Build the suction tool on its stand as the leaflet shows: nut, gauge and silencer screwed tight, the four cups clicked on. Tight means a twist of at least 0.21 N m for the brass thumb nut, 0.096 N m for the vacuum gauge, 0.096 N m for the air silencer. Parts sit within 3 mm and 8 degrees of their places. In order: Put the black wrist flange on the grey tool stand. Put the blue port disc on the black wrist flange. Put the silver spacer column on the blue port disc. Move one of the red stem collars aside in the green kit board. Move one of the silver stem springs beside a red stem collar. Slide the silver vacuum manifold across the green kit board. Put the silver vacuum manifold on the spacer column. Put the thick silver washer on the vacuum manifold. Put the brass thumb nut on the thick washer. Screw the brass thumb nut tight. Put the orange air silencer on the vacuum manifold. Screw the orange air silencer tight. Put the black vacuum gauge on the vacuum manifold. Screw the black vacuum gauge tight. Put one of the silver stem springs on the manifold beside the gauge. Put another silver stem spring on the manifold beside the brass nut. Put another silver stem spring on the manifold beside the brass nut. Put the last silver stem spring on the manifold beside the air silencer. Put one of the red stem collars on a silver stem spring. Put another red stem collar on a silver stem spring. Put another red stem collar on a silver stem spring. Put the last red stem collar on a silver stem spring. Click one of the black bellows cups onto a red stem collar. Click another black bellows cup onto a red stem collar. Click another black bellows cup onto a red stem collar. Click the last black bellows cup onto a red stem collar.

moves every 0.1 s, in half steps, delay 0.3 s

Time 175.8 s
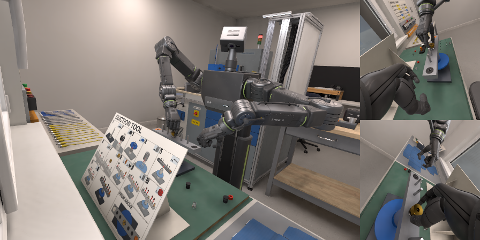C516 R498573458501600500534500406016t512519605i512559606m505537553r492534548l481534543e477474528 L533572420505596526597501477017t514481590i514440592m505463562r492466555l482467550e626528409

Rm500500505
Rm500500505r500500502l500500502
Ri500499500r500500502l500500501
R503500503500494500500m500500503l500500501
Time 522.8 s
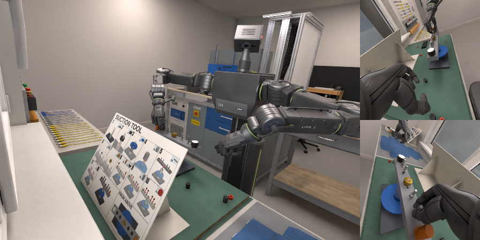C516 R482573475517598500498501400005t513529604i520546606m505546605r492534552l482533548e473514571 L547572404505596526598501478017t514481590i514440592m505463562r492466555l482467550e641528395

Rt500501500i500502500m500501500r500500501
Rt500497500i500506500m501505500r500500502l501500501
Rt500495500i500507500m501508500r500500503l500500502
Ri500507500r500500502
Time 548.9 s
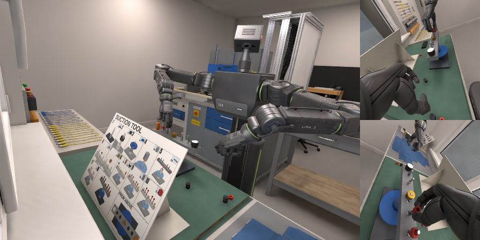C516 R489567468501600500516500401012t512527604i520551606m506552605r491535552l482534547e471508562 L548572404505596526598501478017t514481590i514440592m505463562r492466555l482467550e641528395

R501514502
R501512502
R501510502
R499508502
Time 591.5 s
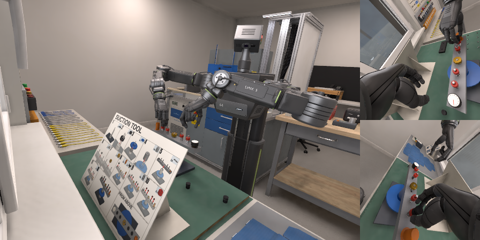C516 R483567475501600501533500406026t513520605i520559606m505559605r492534555l482532550e473510569 L514553425500600502600500504026t512480604i520441606m505441605r492466555l483467550e603521391

R417462454500516500500 L511624466498504501500
R401466446499518502500e488480445 L508624463498504501500
R393470444499520502500 L504624464498504501500
R393470446499520502500 L503620466498504501500
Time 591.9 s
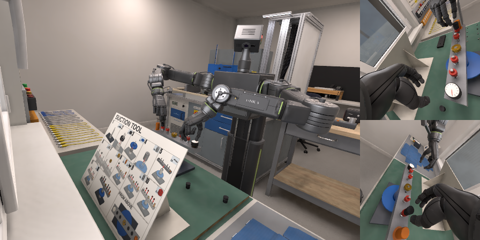C516 R479560473501600501530500405026t513520605i520559606m505559605r492534555l482532550e472508568 L515567421500600502600500502030t512482604i520440606m505440605r492466555l483467550e607527391

R396470447499518502500 L503598474498504501500
R408472452499516502500 L504574485
R435480465499512502500 L504550493
L504536499
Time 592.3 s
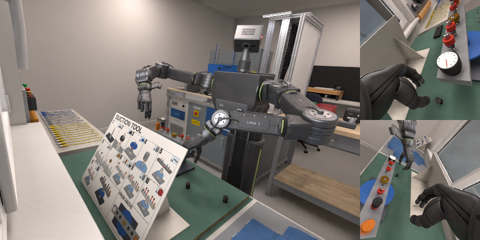C516 R464556465501600501522501402026t513520605i520559606m505559605r492534555l482532550e470505558 L515585415500600501600500500030t512482604i520440606m505440605r492466555l482467550e610536392

L504522501
hold
hold
hold
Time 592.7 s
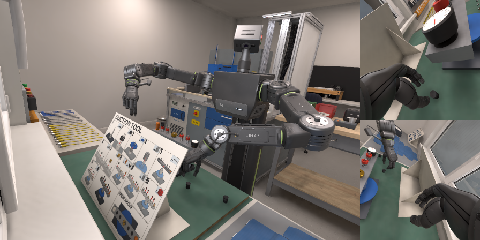C516 R449552457501600501513501401026t513520605i520559606m505559605r492534555l482532550e469505550 L516598412499600500600501499030t512482604i520440606m505440605r492466555l482467550e611541393

L500516500
L501532502
L501546502
L503548503
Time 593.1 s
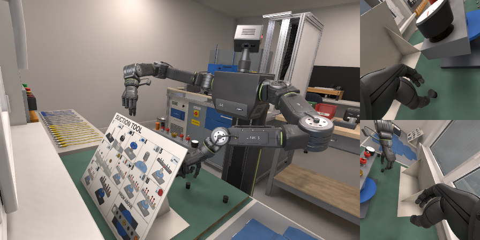C516 R449552457501600501513501401026t513520605i520559606m505559605r492534555l482532550e469505550 L516600413499600500600501499030t512482604i520440606m505440605r492466555l483467550e611541393

L501538502
L501528502
L501518502
L504514501
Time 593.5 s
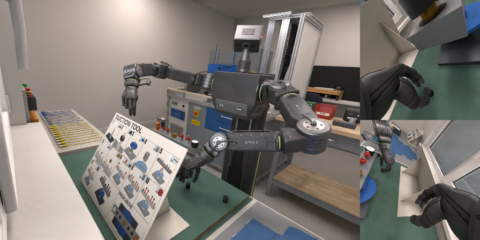C516 R449552457501600501513501401026t513520605i520559606m505559605r492534555l482532550e469505550 L516605413499600500600501499030t512482604i520440606m505440605r492466555l483467550e610544394

hold
hold
hold
hold
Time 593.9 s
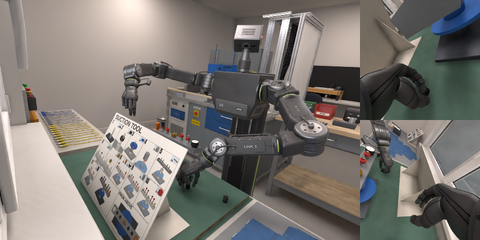C516 R449552457501600501513501401026t513520605i520559606m505559605r492534555l482532550e469505550 L516610413499600500600501499030t512482604i520440606m505440605r492466555l482467550e610546395

Lt500494500i500506500m500505500
hold
Li500506500m500505500
Lt500495500i500506500m500506500
Li500506500m500505500
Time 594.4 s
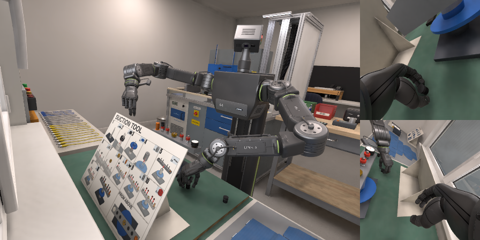C516 R449552457501600501513501401026t513520605i520559606m505559605r492534555l482532550e469505550 L516611413499600500600501499025t512480605i520442606m505442605r492466555l483467550e610547395

Lt500496500i500506500m500506500
Lt500495500m500505500
Lt501496499i499503499m500502499
Lt501491497i499504498m500502498r500500498l500500498
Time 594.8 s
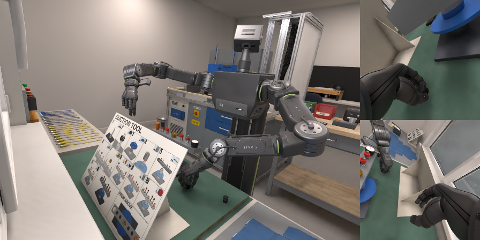C516 R449552457501600501513501401026t513520605i520559606m505559605r492534555l482532550e469505550 L516611413499600500600501499013t512475605i520449606m505448606r492466555l483467550e610547395

hold
Lt501490497i499506498m500505498r500500497
Li499507498l501500498
Lr500500498
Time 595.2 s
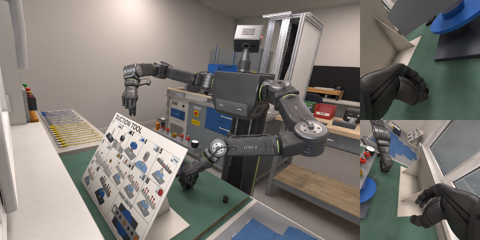C516 R449552457501600501513501401026t513520605i520559606m505559605r492534555l482532550e469505550 L516611413499600500600501499011t512473604i520450606m506450605r492466554l482467549e610547395

hold
Lm499505498r500500498l500500498
hold
L502494501
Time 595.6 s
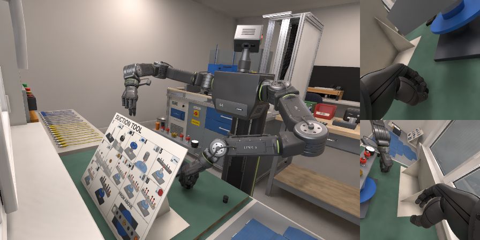C516 R449552457501600501513501401026t513520605i520559606m505559605r492534555l482532550e469505550 L516611413499600500600501499010t512473604i521451606m506450605r492466552l483467547e610547395

L502488501t502490497r500499498l500499499
L502478501l500499499
L500470500l500499499e496480493
L502466501r499499498l500499499
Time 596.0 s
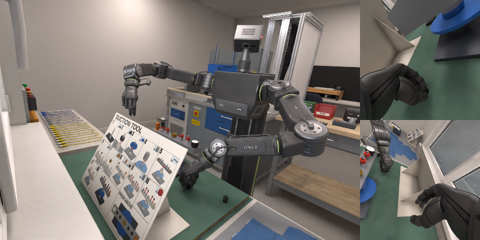C516 R449552457501600501513501401026t513520605i520559606m505559605r492534555l482532550e469505550 L516610413499600500600501499010t512473604i521451606m505450605r492467550l483467545e610547395

L502462501
L504468501
hold
hold
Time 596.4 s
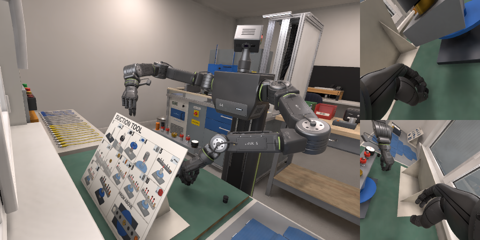C516 R449552457501600501513501401026t513520605i520559606m505559605r492534555l482532550e469505550 L516606413499600500600501499010t512473604i521451606m505450605r492465548l482466544e610544394

hold
hold
L482466520501500498500
L465432538501498496500
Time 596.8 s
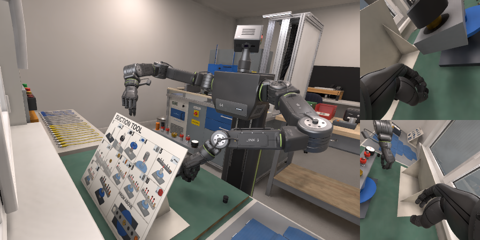C516 R449552457501600501513501401026t513520605i520559606m505559605r492534555l482532550e469505550 L516603413499600500600501499010t512473604i521451606m505450605r491465547l482466543e611542394

L448400552501496496500
L444388559501494496500
L446390566
L449394573500496500500e421458509
L453406587501496502500
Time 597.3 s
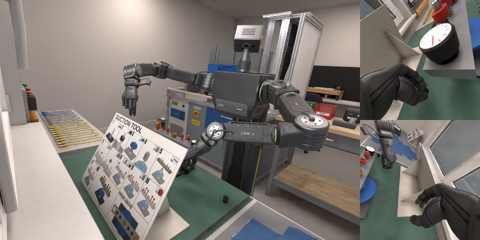C516 R449552457501600501513501401026t513520605i520559606m505559605r492534555l482532550e469505550 L513597416500600501600500499010t512473604i521451606m505450605r491465547l482466543e605540393

L456414600503494505500
L459426611502494507500
L461436618502492507500e409464535
L464446625501490504500e401436543
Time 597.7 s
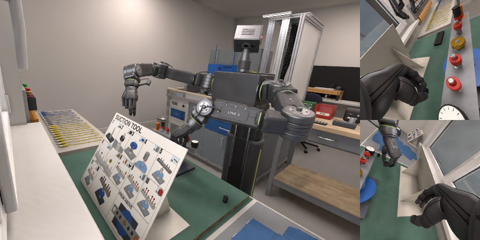C516 R449552457501600501513501401026t513520605i520559606m505559605r492534555l482532550e469505550 L503577428501600501600499502010t512473604i521451606m505450605r491465547l482466543e593534395

Re501494496 L465454627499486502500e396412552
Re501494496 L467464620498486499500e400404562
L471474606498486499500i498507498r500499499l500499499e413412567
L480492573e440446552
